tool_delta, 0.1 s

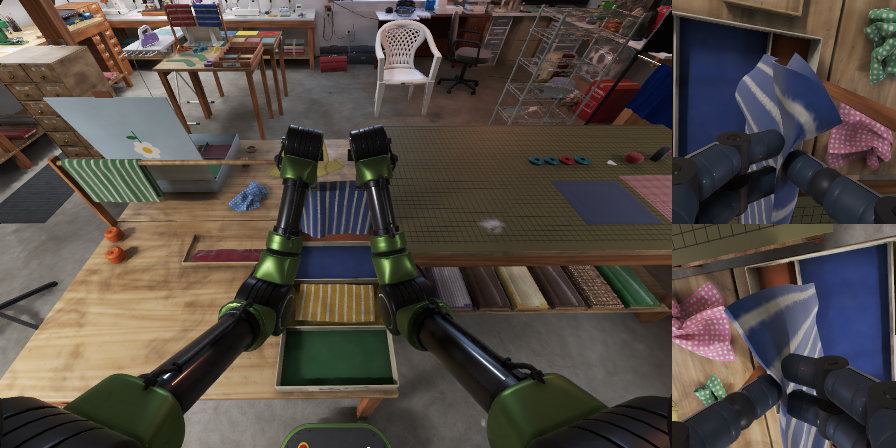R 79 514 626, 2 97 22, -6 22 -97, 0, tips 0 -10 143, 12 7 145, -12 7 145. L -77 513 624, -2 97 22, -7 -23 97, 0, tips 0 8 144, 12 -8 146, -12 -8 145. Base. Head 0 48. Camera 881, 0 74 67, 100 0 0

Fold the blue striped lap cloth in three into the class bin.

R501500500500500500501t500502499i500498499m500498499 L499500500t500498499i500501500m500501500 B500500500 E499500
